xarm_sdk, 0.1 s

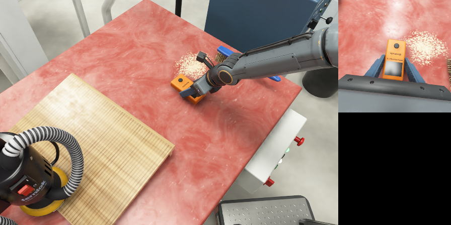R 567 469 921, 40 35 -85, 66 -75 0, 66. Camera -42 619 1732, 53 -7 -85, -8 -100 3
arm.set_servo_cartesian([566.6, 468.6, 920.9, -179.9, -32.2, 41.3])
arm.set_gripper_position(436)

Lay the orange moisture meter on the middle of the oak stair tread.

arm.set_servo_cartesian([566.6, 468.7, 928.7, -179.9, -32.3, 41.3])
arm.set_gripper_position(369)
